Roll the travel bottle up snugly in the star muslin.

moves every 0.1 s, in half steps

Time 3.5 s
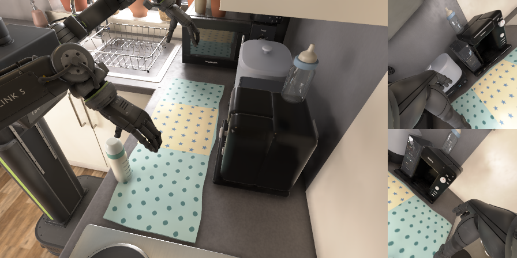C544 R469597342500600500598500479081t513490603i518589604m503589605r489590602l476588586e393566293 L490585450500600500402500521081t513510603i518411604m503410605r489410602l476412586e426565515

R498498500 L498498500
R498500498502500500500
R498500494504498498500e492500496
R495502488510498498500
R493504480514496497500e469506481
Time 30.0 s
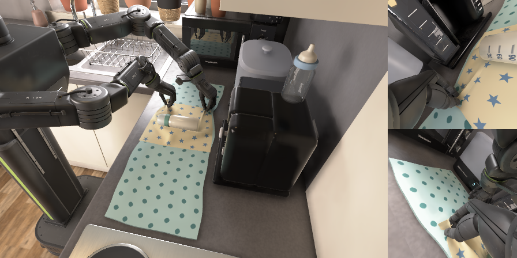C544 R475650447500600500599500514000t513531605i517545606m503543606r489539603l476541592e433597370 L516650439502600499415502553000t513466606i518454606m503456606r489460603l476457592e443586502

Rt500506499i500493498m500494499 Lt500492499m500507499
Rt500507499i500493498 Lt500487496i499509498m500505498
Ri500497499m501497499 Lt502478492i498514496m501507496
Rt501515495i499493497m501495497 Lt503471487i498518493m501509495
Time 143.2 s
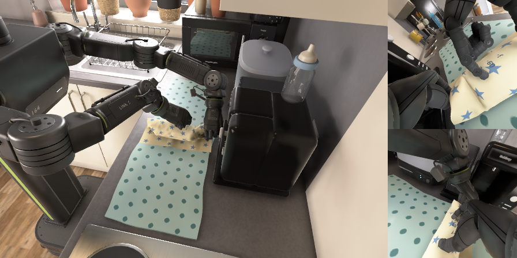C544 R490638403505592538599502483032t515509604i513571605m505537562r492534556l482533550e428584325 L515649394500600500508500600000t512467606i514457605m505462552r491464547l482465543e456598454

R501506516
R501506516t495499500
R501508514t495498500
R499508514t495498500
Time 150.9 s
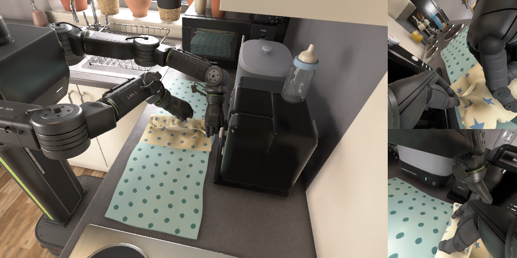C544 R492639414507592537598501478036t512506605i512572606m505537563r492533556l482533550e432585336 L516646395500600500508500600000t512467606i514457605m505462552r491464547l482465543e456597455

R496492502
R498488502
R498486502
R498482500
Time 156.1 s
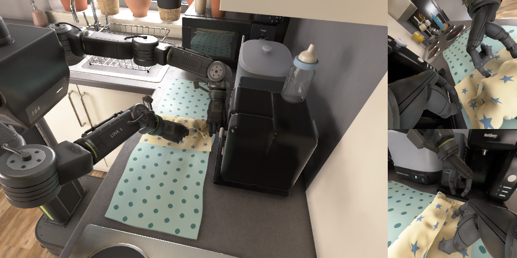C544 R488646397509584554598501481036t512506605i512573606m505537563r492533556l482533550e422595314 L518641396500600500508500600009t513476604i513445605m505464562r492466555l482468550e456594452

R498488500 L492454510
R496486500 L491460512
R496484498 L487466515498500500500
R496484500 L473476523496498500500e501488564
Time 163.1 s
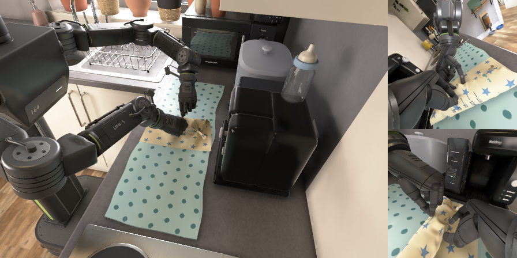C544 R489643402510584554598501481010t513523604i513555605m505537558r492534551l482534546e424593317 L492638414497599487499513599000t510464604i514459605m505462553r492464547l482465542e446595497

R496508500r500500502
R496508500l500500501
R498508500m500500501l500500501
R498510500t500496500i500504500m500500502r500500502l500500501
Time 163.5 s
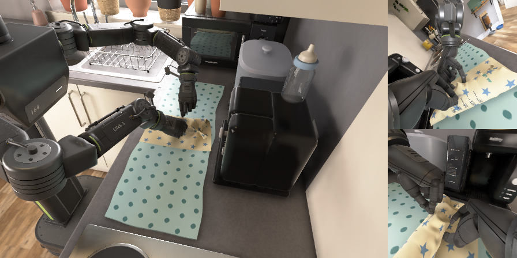C544 R489644401509584554598501481011t513523604i513556605m505537560r492534553l482533548e424594317 L492638414497599487499513599000t510464604i514459605m505462553r492464547l482465542e446595497

R498510500t500490501i500511500l500500501
R498510500t500485501i500518500m500500502l500500502
R498510500t500487500i500519499
R498510502i500515499
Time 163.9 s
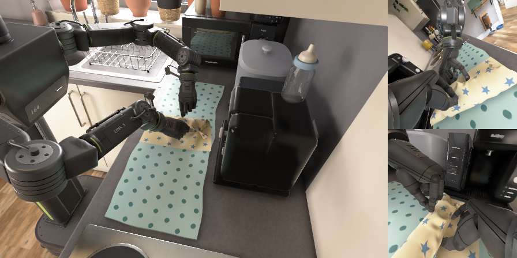C544 R489646401509584554598501481032t512510605i512573605m506536562r492534555l482533550e424595318 L492638414497599487499513599000t510464604i514459605m505462553r492464547l482465542e446595497

R498508502i501509499
R498508502t501498500i501500500
R500508502t501498500i500494501
R500508502i500493501
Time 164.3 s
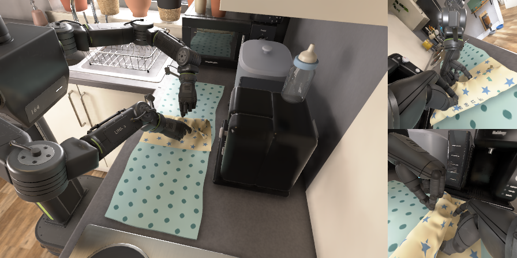C544 R489648402509584554598501481039t512506604i513578605m506536562r492534555l482533550e424596318 L492638414497599487499513599000t510464604i514459605m505462553r492464547l482465542e446595497

R500504502t501506500i500492501
Rt501513499i501488500m500500498r500500498l500500498
Rt501520498i501482499m500500497l501500498
Rt501512499i501486499r500500498l501500498
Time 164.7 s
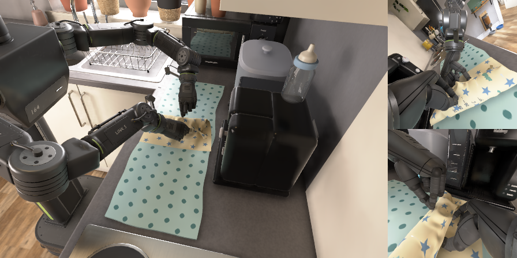C544 R489648402509584554598501481021t512517604i513564605m506537560r492534554l482533549e424597318 L492638414497599487499513599000t509464604i514459605m505462553r492464547l482465542e446595497

Rt501501501i501496500m500500497r499500498l501500498
Rt501490501i500508500r499500498l500500498
Rt500490501m500500497r500500498l500500498
Rt500492500r500501498
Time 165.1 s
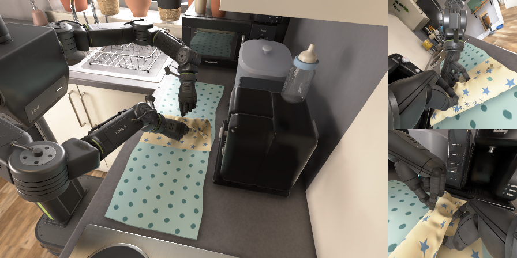C544 R489648402509584554598501481024t512515604i513565605m506537557r492534551l482533546e424597318 L492638414497599487499513599000t509464604i514459605m505462553r492464547l482465542e446595497

Ri500504500m500500499r500501499l500501499
Rt501496500m500500501r500500501l500501500
Ri500503500m500500502l500500501
Rm500500503r500500502l500499502
Rt501498500i500502500
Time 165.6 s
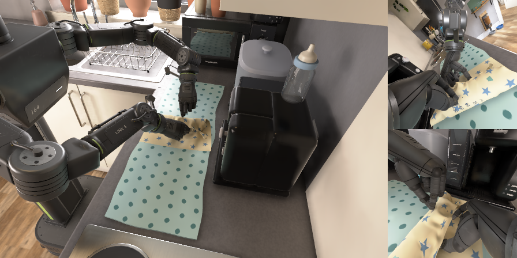C544 R489648402509584554598501481031t512510604i513569605m506537558r492534552l482533547e424597318 L492638414497599487499513599000t509464604i514459605m505462553r492464547l482465542e446595497

Rm500500502r500500502
Rl500500501
Ri500501500
Rm500500501
Rt501499500
Rr500500501l501500501
hold
Ri500501500
hold
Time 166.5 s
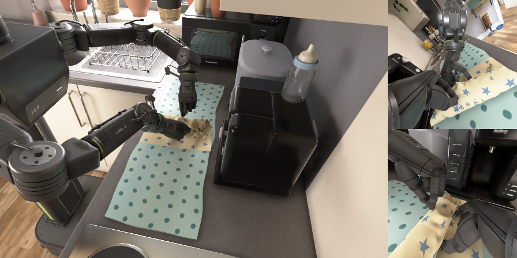C544 R489648402509584554598501481033t512508604i513571605m506536561r492534554l482533549e424597318 L492638414497599487499513599000t509464604i514459605m505462553r492464547l482465542e446595497

hold
hold
hold
hold
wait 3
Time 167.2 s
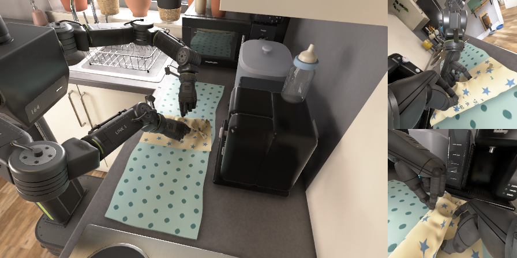C544 R489648402509584554598501481033t512508604i513571605m506536561r492534554l482533549e424597318 L492638414497599487499513599000t509464604i514459605m505462553r492464547l482465542e446595497

hold
hold
hold
hold
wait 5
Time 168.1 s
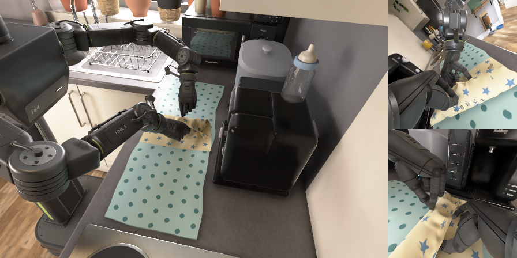C544 R489648402509584554598501481033t512508604i513571605m506536561r492534554l482533549e424597318 L492638414497599487499513599000t509464604i514459605m505462553r492464547l482465542e446595497

hold
hold
hold
hold
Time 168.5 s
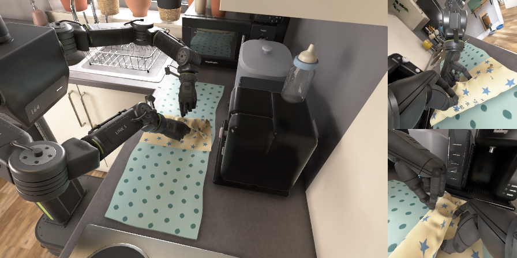C544 R489648402509584554598501481033t512508604i513571605m506536561r492534554l482533549e424597318 L492638414497599487499513599000t509464604i514459605m505462553r492464547l482465542e446595497

R496498496t501511500i500492500 L498500500
R494498490t501516500i501487500 L498498500t505487495i502511495m500500502r500500501l500500501
R493496480t501520498i501483498m500500498r500500498l500500498 L498494500t504498499i500500499m500501506r500501503l501502504
R495494474t501520495i502482496m500500497 L498492500t503506500i498493500m500500507r500502507l500501505
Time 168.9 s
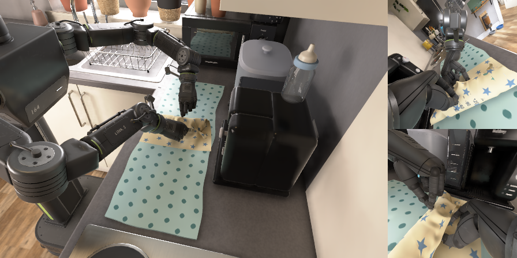C544 R488648401509584554598501481012t513523604i513558605m506536560r492534554l482533549e424597317 L492638414497599487499513599000t510465604i515458605m505463555r492465548l482465544e446595497

R495492472t501514496r500500498l500500498 L498490500t502506500i498492500m500500505r500501504l500502506
R495490472t499489502i498508502m500499503r500500502l500500501e489486478 L496488502m500500504r500500502
R493488476i498513504m500499503r500499502 L496486502r500500503e500496500
R493486480r500500502 L496488502r500500502
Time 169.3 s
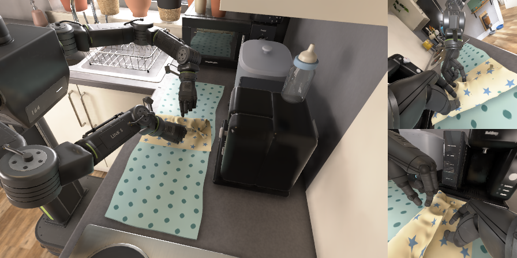C544 R488647397510584554598501481011t513523604i513557605m506536561r492534554l482533548e422595314 L492637414497599487499513599001t512470604i513451605m505463562r492466553l482467550e446595498

R495482484m500501501r500500501l500500502
R495478486 Lr500500501
R495474488
R496470490m500500501
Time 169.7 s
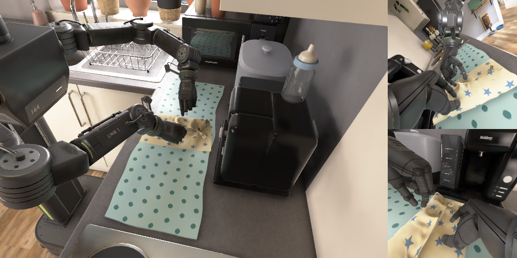C544 R488644395509584554598501481018t512518604i513561606m506536562r492534555l482533550e421593312 L492636414497599487499513599001t512470604i513450605m505463562r492466555l482467550e446594498

R496472494
R496476496
R498484498
hold
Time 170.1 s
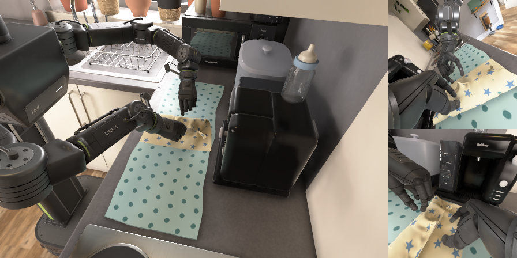C544 R487640394510584554598501481018t512518604i513561606m506536562r492534555l482533550e420591311 L492636414497599487499513599001t512470604i513450605m505463562r492466555l482467550e446594498

hold
hold
R492498500t500503500i500496500 L494496500500500498500t500499500i500501500
R486500501t500505500i500494500 L488494501500500494500t500498500i500502500
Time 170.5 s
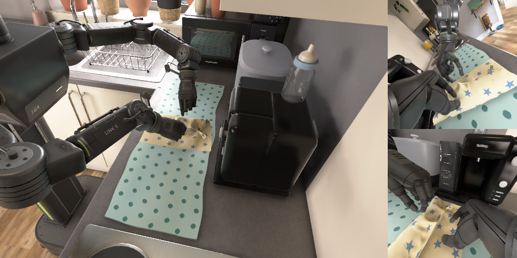C544 R487640394509584554598501481016t512519604i513559606m506536562r492534555l482533550e420590311 L492636414498599487499513599000t512470604i513451605m505463562r492466555l482467550e445594498

R476500503i500493500 L480490503498502490500t501492498i501507498m500500499r500500499l501500499
R468502503t500504500i500493500 L472488503497502488500t500500501i500501500m500500501r499500500l501500500
R462502506t500504500i500493500 L462486504497502484500t501496499i501504499m499500500r500500499
R460504506t500504500i501494499 L454486502497502478500t500502501i500498501m500500501r500500501l500500501
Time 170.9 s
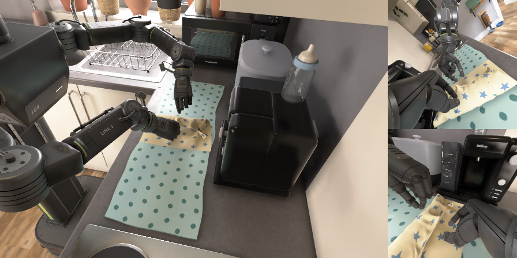C544 R483641395510584554598501481006t512525604i513550606m506536562r492534555l482533550e419591310 L489634415505599485501514599000t513466604i514455604m505463562r492466555l482467550e443594501

R458506508t500504500 L444486503497504474500t500497499i500502500m500500499r500500501
R460506508t500504500i500498500 L438486503497504472500t501491497i501508497m500500498r500500498l500500498e466486546
R462508508t500504500e496506494 L436488505497504470500t500502501i500499501m500500501r499500500l500499500
R466510508t500501500i500499500 L434492505497504470500m500500501r500500501
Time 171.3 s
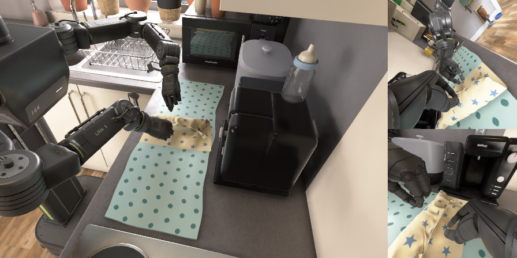C544 R477642396510584554598501481000t513529604i513547606m506536562r492534555l482533550e419593309 L480632416519597484505516599000t513466604i514454605m505463562r491466555l482467549e438592508

R470512505t501507498i502492497m500500499r500500499l500500499 L432496505495504468500r500500501l500500501
R474514505t500502499i500498499m499500500r500500501l501500500 L430502505494506466500
R478512503t501507498i501495498m500500499r500500499l500500499 L426508505494506464500
R482512503t501511496i501490496m500500497r500500498l500500498 L424510505494506462500
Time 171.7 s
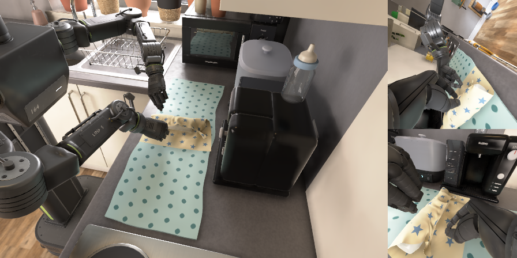C544 R474644397510584554598501481000t513533603i514543604m505536562r492534555l482533549e418594309 L471632417536591481510517598000t513468605i514453606m505463562r492466556l482467550e432591515

R484514503t501514495i502486494l500500498 L422514504494506462500
R488518503t501513495m500500497r500500498l501500498 L424516501494506462500
R490520502t500497502i499505502m500500503r500500502l500500501 L432520499494506464500
R492522500r500500502 L442520499495504468500
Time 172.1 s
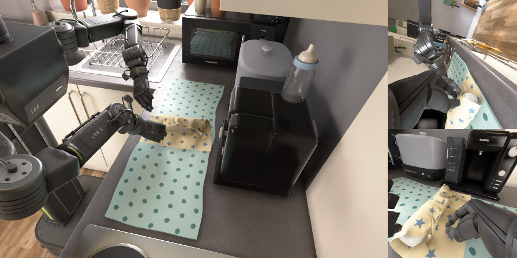C544 R472646398509584554598501481000t513533604i516544605m505536561r492534554l482533548e418596309 L461635417553582477516517597000t513468605i514453606m505463562r492466556l482467550e425594521

R494520500t500497501i496505501 L456522496497504474500
R494518500r500500501l500500501 L470524495497502482500
R496514500 L482532493499502488500
R498512500 L488538493500502492500
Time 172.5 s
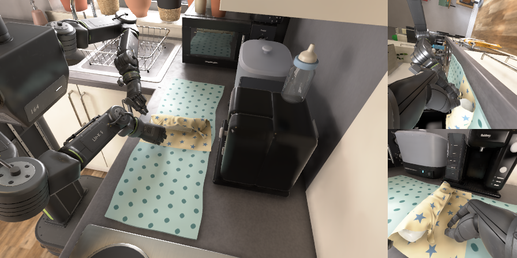C544 R472649398509584554598501481000t513531604i514547605m505536563r492534555l482533550e418598309 L456639417560576475519517597000t513468605i514453606m505463562r492466556l482467550e422597522

L492542492500502494500
R498504498 L494542494
L496536496500500496500
L498528498
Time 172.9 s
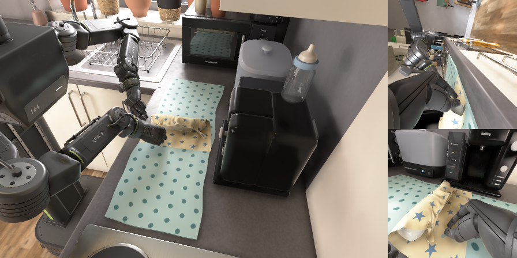C544 R472650398509584554598501481000t513531604i514547605m505536563r492534555l482533550e418599309 L456645416562574474520517597000t513468605i514453606m505463562r492466556l482467550e422601521

L502518498
L506512498
L508506496
L510504496
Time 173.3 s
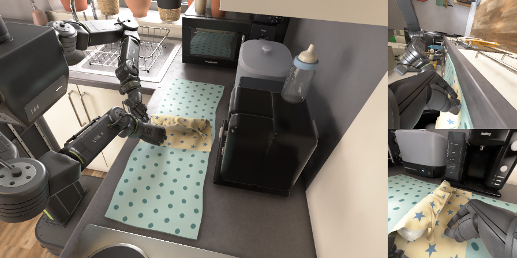C544 R472650398509584554598501481000t513531604i514547605m505536563r492534555l482533550e418599309 L457647416562574474520517597000t513468605i514453606m505463562r492466556l482467550e423603521

L508500494
L506500496
L506498496
Rt499501500 L506498498
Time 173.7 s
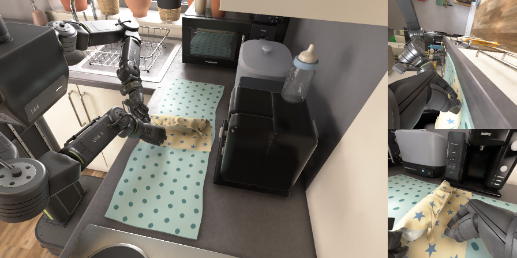C544 R472650398509584554598501481000t513531604i514547605m505536563r492534555l482533550e418599309 L458647415562574474520517597000t513468605i514453606m505463562r492466556l482467550e424603520

L508498498
L508500498
L512500497
Rt499500500 L514500497
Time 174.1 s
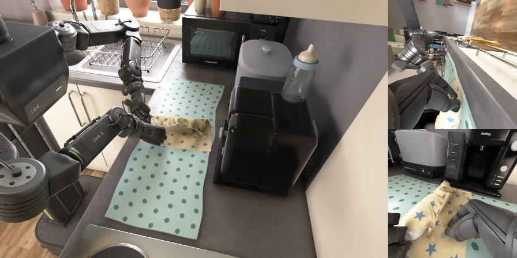C544 R472650398509584554598501481000t513532605i514547605m505536563r492534555l482533550e418599309 L460647415562574474520517597000t513468605i514453606m505463562r492466556l482467550e424603520

L514500495
L514500495
L514500495
L516498495t499500499
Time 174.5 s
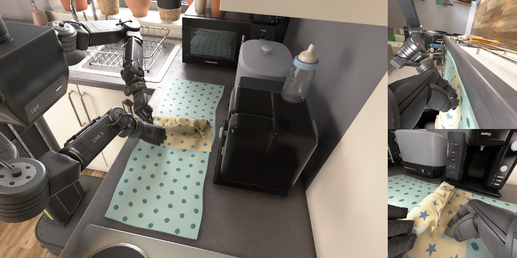C544 R472650398509584554598501481000t513532605i514547605m505536563r492534555l482533550e418599309 L462648414562574474520517597000t513468605i514453606m505463562r492466556l482467550e426603519

L516498495
L514498495
L510498496
L506498498t499501500
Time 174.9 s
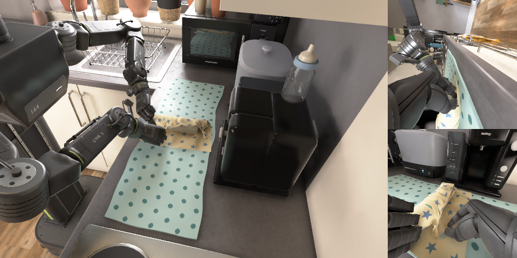C544 R472650398509584554598501481000t513532605i514547605m505536563r492534555l482533550e418599309 L465647414562574474520517597000t513468604i514453606m505463562r492466556l482467550e427602518

Lt498501500
hold
hold
hold
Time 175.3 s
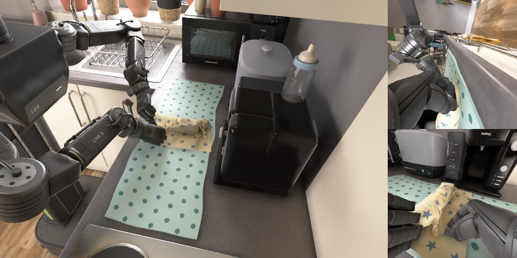C544 R472650398509584554598501481000t513532605i514547605m505536563r492534555l482533550e418599309 L465647414562574474520517597000t512469604i514453606m505463562r492466556l482467550e427602518

Lt499500501
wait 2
Rt498500500
Lt500500499
Lt500500499
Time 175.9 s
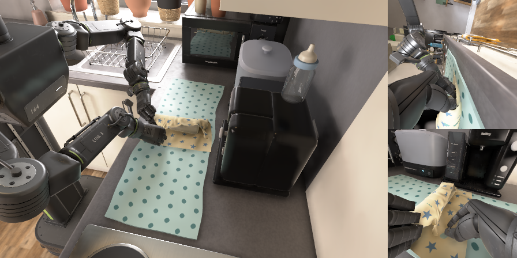C544 R472650398509584554598501481000t512532605i514547605m505536563r492534555l482533550e418599309 L465647414562574474520517597000t512469605i514453606m505463562r492466556l482467550e427602518

hold
hold
Rt499500499 Lt501500501
hold
hold
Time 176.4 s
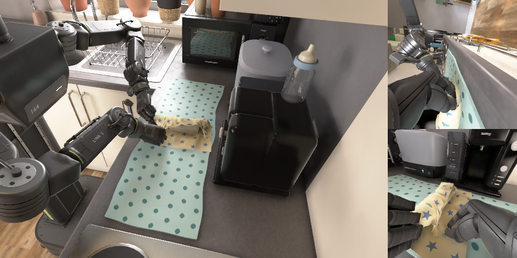C544 R472650398509584554598501481000t512532604i514547605m505536563r492534555l482533550e418599309 L465647414562574474520517597000t513469605i514453606m505463562r492466556l482467550e427602518

hold
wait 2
Rt499500501 L496498500t500502500i499497500
L492498500
L486498503
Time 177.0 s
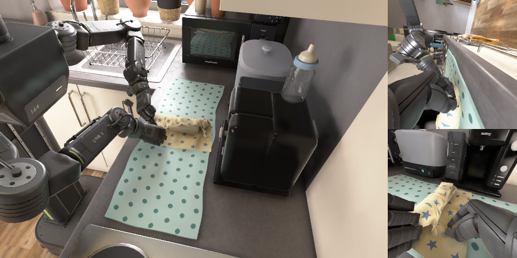C544 R472650398509584554598501481000t512532605i514547605m505536563r492534555l482533550e418599309 L465647414562574474520517597001t513470605i513451606m505463562r492466556l482467550e427602518

Rt499499500 L480498503
R498496498 L474496505
R498492498 L470494505
R498486496 L470492505
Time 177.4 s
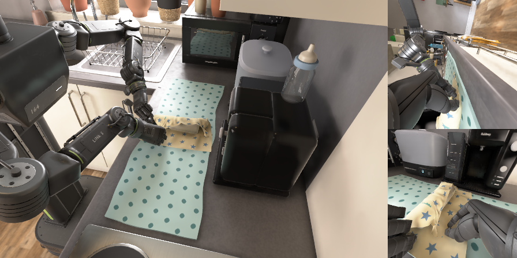C544 R472650398509584554598501481000t512531604i514547605m505536563r492534555l482533550e418599309 L461647415562574474520517597001t513470605i513450606m505463562r492466556l482467550e425602519

R500480496 L472488503
R502476496t501500500 L478486503
R504476496 L484482503500500502500
R506476494 L490474502500500504500
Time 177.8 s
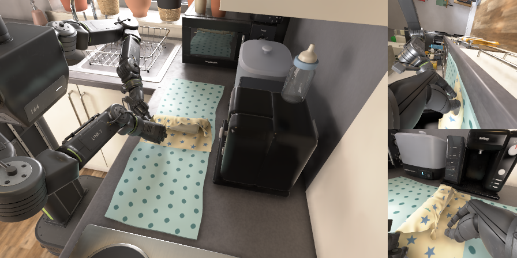C544 R472646397509584554598501481000t512531605i514547605m505536563r492534555l482533550e418597308 L458645415562574474520517597001t513470605i513450606m505463562r492466556l482467550e424602521

R508476494 L494466502500500506500
R512478493 L498456504500500510500
R516478495 L502452506503498514500
R520480495 L506454508503498516500
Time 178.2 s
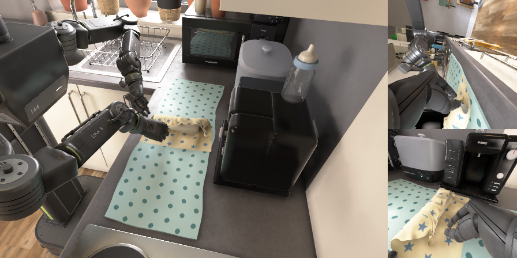C544 R474643396509584554598501481000t513531605i514547605m505536563r492534555l482533550e417595308 L458639416558578475518517597001t513471605i513450606m505463562r492466556l482467550e423598521

R526480495 L510458508503498518500
R530482493 L520466505503498520500
R534484492e506482506 L530472503503498524500
R538486492 L544476502503496528500
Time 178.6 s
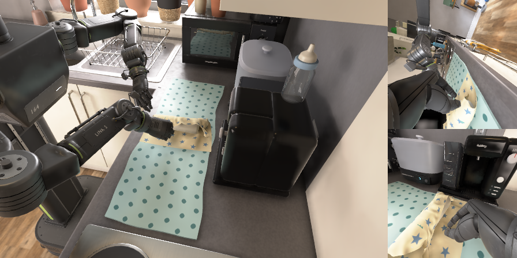C544 R479641395509584554598501481000t513531605i514547605m505536563r492534555l482533550e418593309 L462634417549584477515517597001t513471605i513450606m505463562r492466556l482467550e425594521

R542486492 L558478499503496532500
R544490494 L568478497504496534500
R542492494 L574482495506496534500e548480462
R536494494 L574482493504496534500
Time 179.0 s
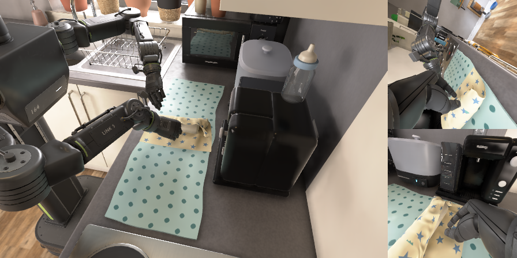C544 R486640395509584554598502481000t513531605i514547605m505536563r492534555l482533550e420591311 L472632417534592481510517598001t513471605i513450606m505463562r492466556l482467550e430591517

R526494495 L570484491503496532500
L563488487503496532500
R506496498 L561492487503496530500
L559500485503496528500
